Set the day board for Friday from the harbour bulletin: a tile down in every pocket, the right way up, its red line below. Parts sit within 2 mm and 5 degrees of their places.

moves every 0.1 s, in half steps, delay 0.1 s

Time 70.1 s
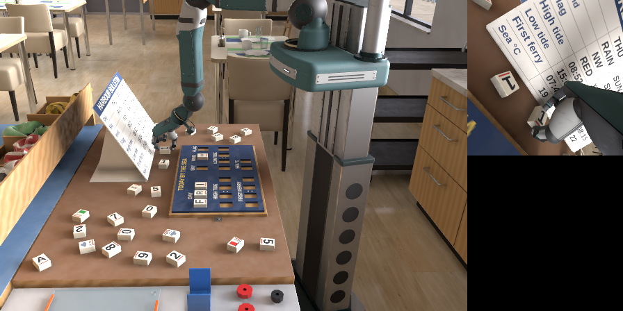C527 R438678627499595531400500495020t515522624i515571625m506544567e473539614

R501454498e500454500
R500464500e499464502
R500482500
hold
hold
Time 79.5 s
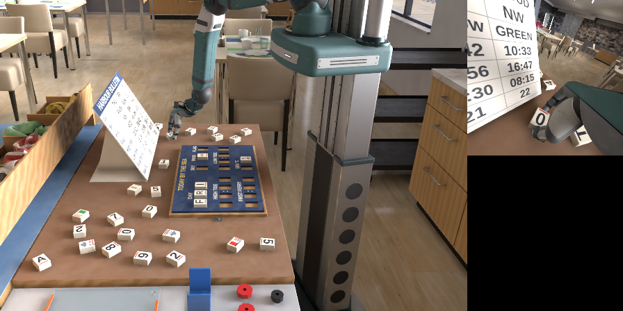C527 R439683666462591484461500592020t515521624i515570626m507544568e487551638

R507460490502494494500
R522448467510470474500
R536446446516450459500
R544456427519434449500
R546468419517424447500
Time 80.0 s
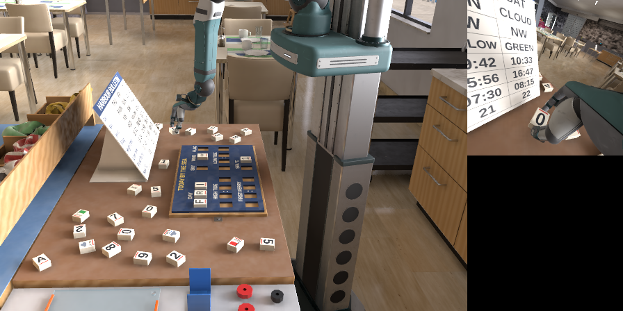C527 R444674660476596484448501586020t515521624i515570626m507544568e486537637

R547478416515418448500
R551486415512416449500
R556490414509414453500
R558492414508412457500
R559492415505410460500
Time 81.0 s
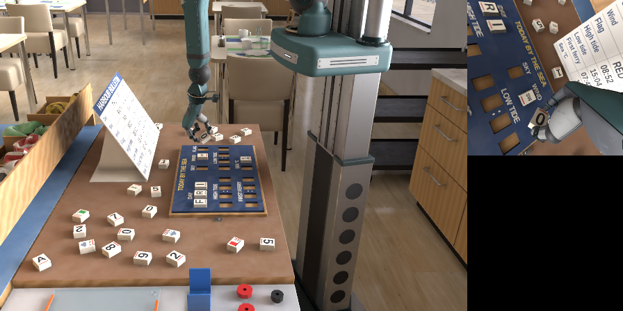C527 R476666619543583537429556456020t515521624i515570626m507544568e475518612

R558504427492406471500
R559504432489408472500
R561506432489408472500
R560506436487408473500
R559506440485408473500
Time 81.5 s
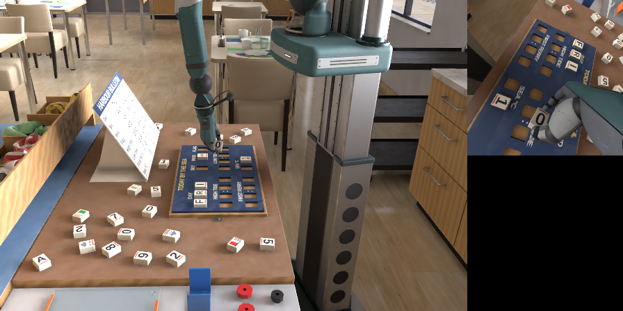C527 R489667602524578557493560421020t515521624i515570626m507544568e471521596

R557506446485410473500
R555506447483410472500
R553506446483410472500
R552510448483410472500
R550516450482412470500
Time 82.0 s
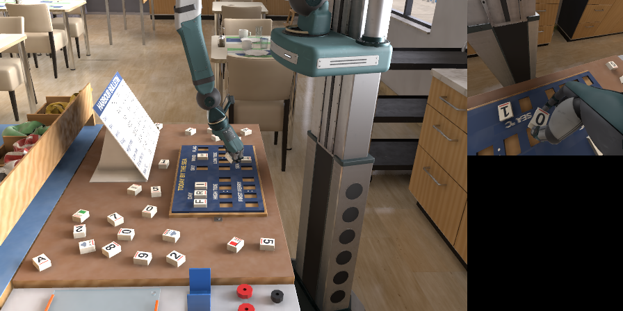C527 R504669585493585552574539445020t515521624i515570626m507544568e471528565

R547520453482412468500
R539524459485424471500
R530528469488442476500
R516524482492464485500
R506514493
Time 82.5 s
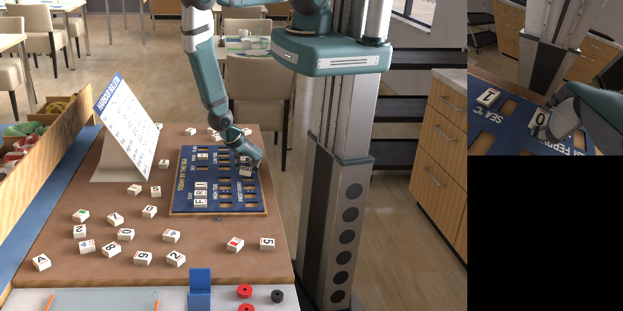C527 R514675573487594532599513502020t515521624i515570626m507544568e479537544

hold
hold
R498498499500500500500
hold
R500500500
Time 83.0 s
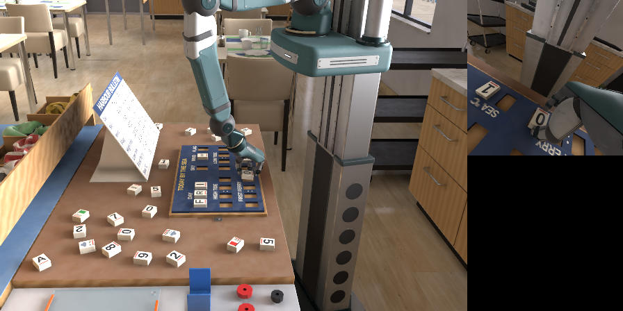C527 R514676572487594531599512505020t515521624i515570626m507544568e479537544

hold
hold
R502502507499502498500i501493499m500500499
R503504511499502496500
R504508509
R501508502501500498500
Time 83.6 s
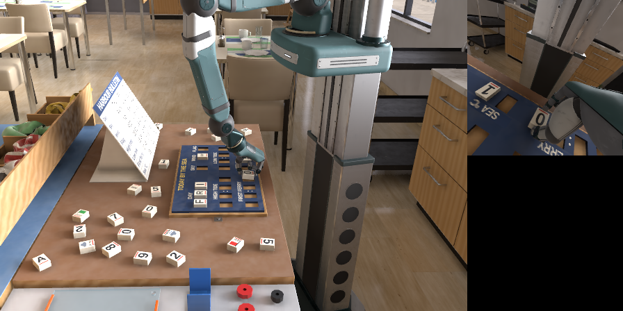C527 R515677574489595531599510504020t515521624i515570626m507544567e478538545

R502508501
R502508499
R505506495504500499500
R507504490509500498500
R503508490513502491500
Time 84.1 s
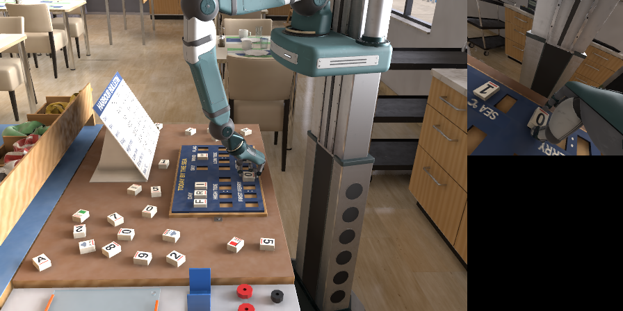C527 R516679573490594534599509505021t515521624i515569626m507544567e480541543

R496510493515502483500
R492510498511502482500
R492508500505500489500
R494506500500500494500t498508499i501495499m500501499
hold
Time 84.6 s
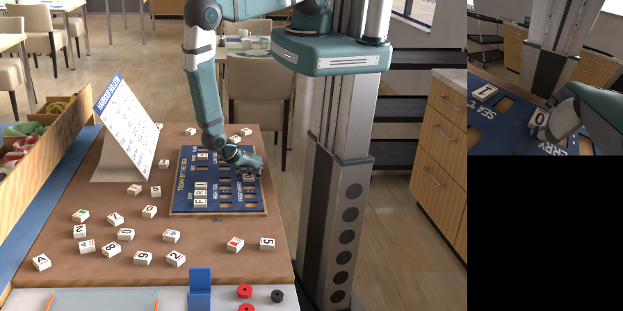C527 R515680572500591541600498504021t516521624i515569626m507544567e480546543

hold
R499506502500500500500
hold
Rt498504500i501495499
Rt499502500i500498500
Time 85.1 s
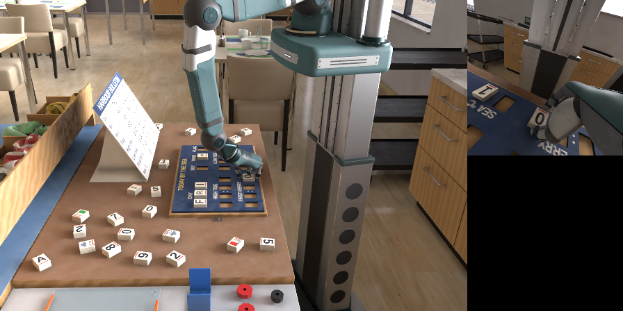C527 R515680572500591541600498504021t516521624i516570626m507544566e480546543

Rt500499500i500501500
Rt500497500i500503500
Rt500494500i500505500
R499504502t499489500i500511499m500499504
Rt499488500i500511499m500499505
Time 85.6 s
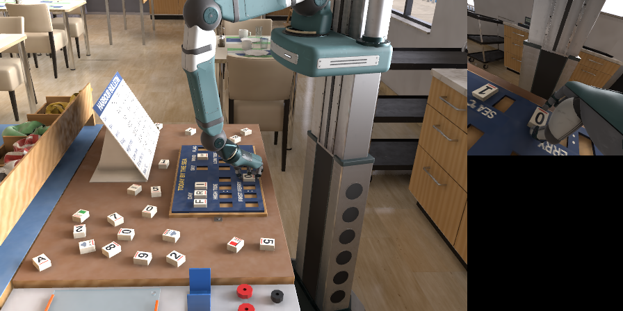C527 R515680572500591541600498504026t517519624i516576626m507544567e480546543

Rt498488500i500507499m500500506
Rt497490500i499500500m500500504
Rt496492500m500500503
Rt496493500i500497500
hold
R498498501t495495500
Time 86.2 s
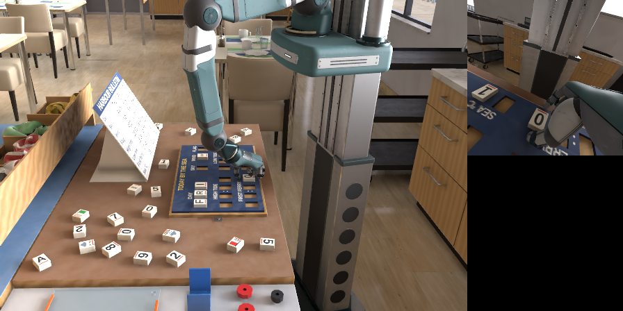C527 R515680572500591541600498504037t517509624i515580625m507543574e480546543

R498486501t495496500
R494470498501502502500t497499500
R475454478509514519500t501507500
R451450453516528540500t503508500
R434458433520546555500
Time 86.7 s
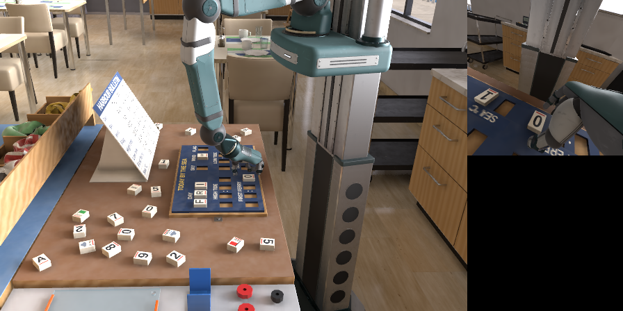C527 R511673570495589545600507497038t513509624i515580625m507543574e482535540

R424470422518562561500
R420480423512572560500
R417486426505576555500
R416490428500580552500
R416492430495584548500
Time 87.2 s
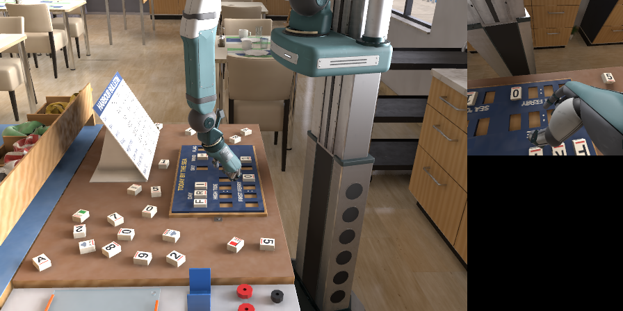C527 R491666550485576563566556449033t515513624i515580625m507543574e486523536

R415494434489586545500
R416496437484586541500
R416496437481588536500
R416498437476588533500
R416500439470588531500
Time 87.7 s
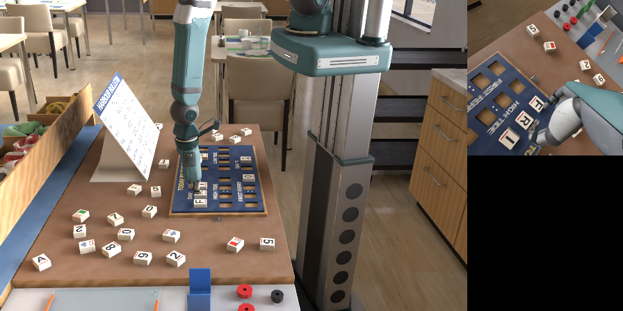C527 R470664533506581559488559420033t515513624i515580625m507543574e485520539

R417502441465586528500
R419504442462584525500
R419508440457584521500
R419512442451582519500
R422518445446580516500
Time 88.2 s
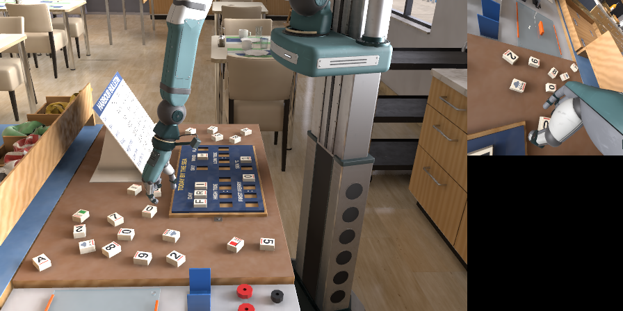C527 R449666515518597518422525443033t515513624i515580625m507543574e482525541

R424526445440576512500
R428534446439570510500
R443540459448552508500
R461542475463534506500
R482530489480518503500
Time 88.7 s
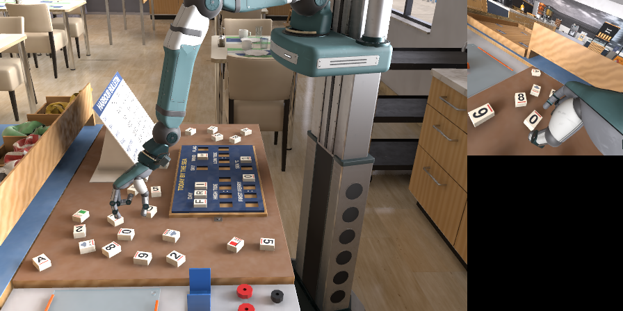C527 R431673500505593463400501491033t515513624i515580625m507543574e481544541

hold
hold
R501502504499500502500
hold
hold
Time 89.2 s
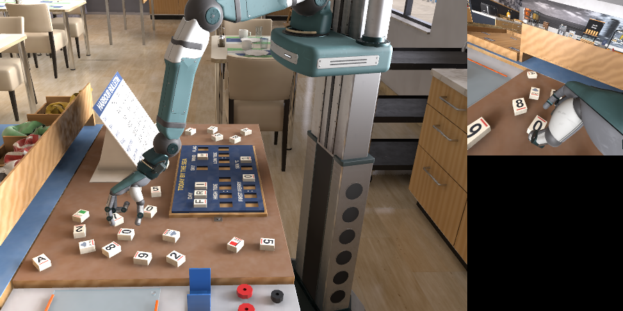C527 R429675499502591458400500496033t515513624i515580625m507543574e481546541

hold
R499520502
R499538502
R499540502
R499530502
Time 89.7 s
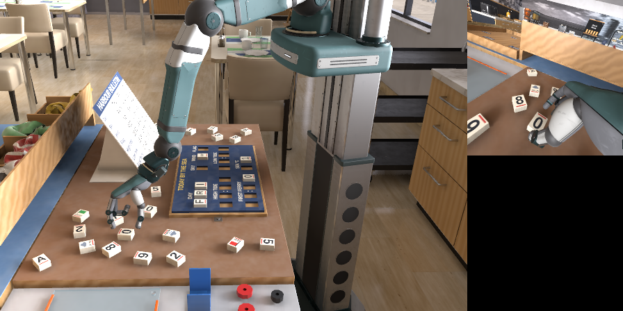C527 R429681499502591458400500496033t515513624i515580625m507543574e482552541

R501516502
hold
R499500502
hold
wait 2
Rt500510500i500488500
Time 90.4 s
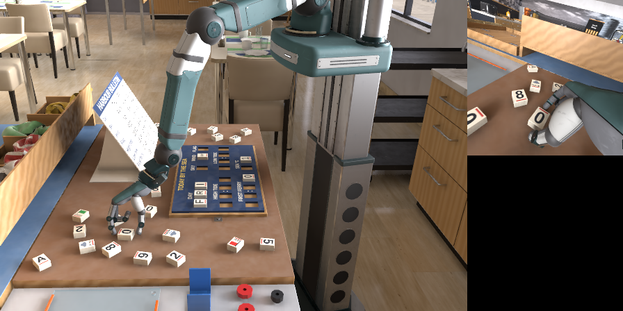C527 R429683499501591458400500496033t515513624i515580625m507543574e482554542

hold
Rt500510500i500488500
Rt500502500i500501500
Ri500497499m500500499
Rt501502499i501496499m500500497
R500502500487510501500t501504499i501493499
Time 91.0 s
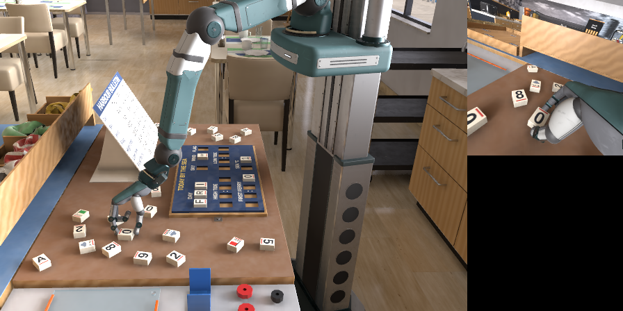C527 R429683499501591458400500496022t515520625i515571625m507544573e482554542

R503504505466528501500m500500497
R506506508451536503500t500505499i500495499m500500497
R506508508444536507500m500500497
R504498507455526506500
R503480505476514504500
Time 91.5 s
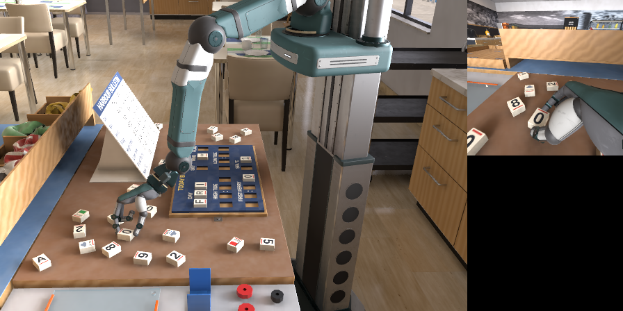C527 R430684499486571431402500520021t515520624i515570625m507544568e484564543

R505458504504496501500
R521444506531480500500
R537440510554464499500
R548450516569450497500
R555464518574438494500
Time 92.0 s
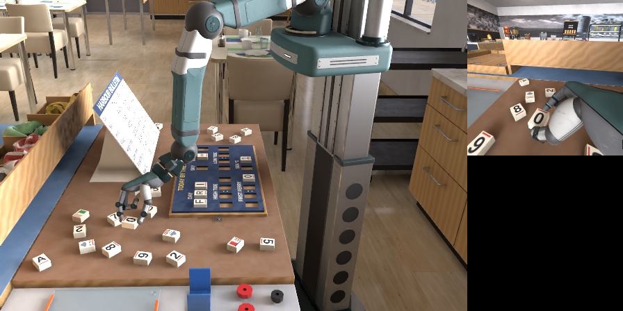C527 R435672502494584446400496506021t515520624i515570625m507544568e481542541

R558472516573432492500
R558478516568426488500
R556484516564422487500
R558490516559418483500
R558494516553416482500
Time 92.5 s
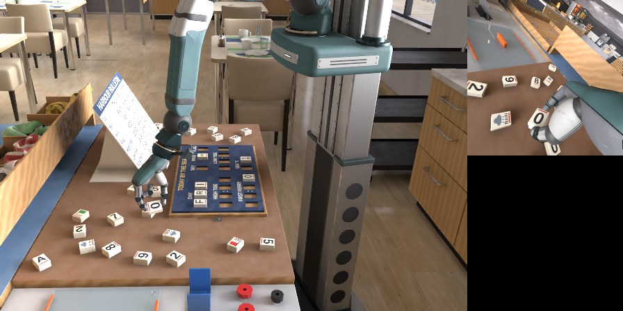C527 R450667510516598508417518448021t515520624i515570625m507544568e484525538

R559498519548414478500
R561500519544410477500
R562500522539410474500
R564502522533410470500
R562504524530410467500
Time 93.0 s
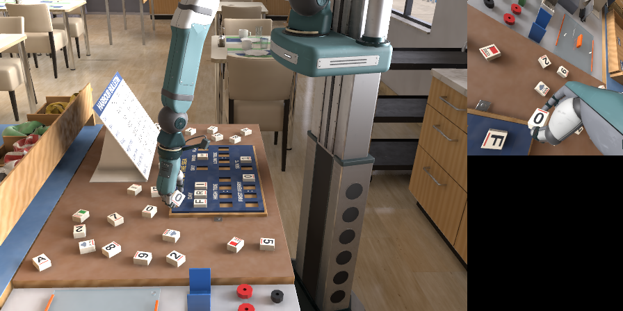C527 R465667517508583555480556419021t515520624i515570625m507544568e489525532

R561504526525410463500
R562506530522410460500
R562506532519412455500
R560508531514414452500
R557510533511414447500
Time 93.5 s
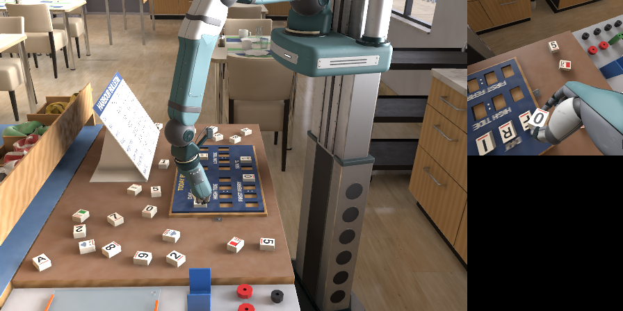C527 R480667524483573567559561448021t515520624i515570625m507544568e493532526

R559514533508418444500
R559520533505422439500
R553528527503434445500
R538536521502452457500
R521532512499472473500
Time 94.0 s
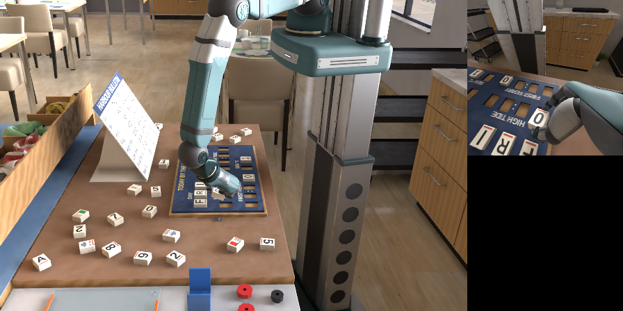C527 R494673531479581555597522506021t515520624i515570625m507544568e498545521

R509516507
R501504502501498498500
hold
R500500500
R500498500500500500500
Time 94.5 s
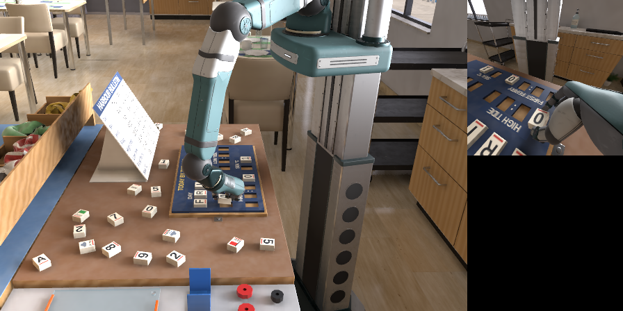C527 R496676533481582554598513514021t515520624i515570625m507544568e498549521

hold
R500500500
hold
R501504498504502499500t500505500m500500499
R504510495515506498500
R506514493517506499500
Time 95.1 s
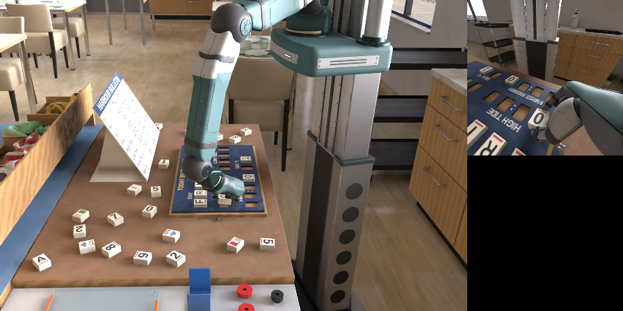C527 R497677532483580558598512513021t515520624i515570625m507544567e499552521

R503514497
R504512501
R506508508
R506508508505500495500
R499510504515500485500
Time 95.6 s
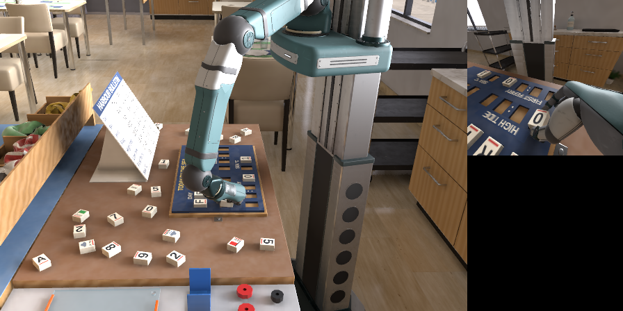C527 R498680533485577562599510512022t515519625i515569625m507544567e501558521

R495512503519502483500
R494512500516502486500
R498512499510500493500
hold
R501508502501500498500t496504499m500501499
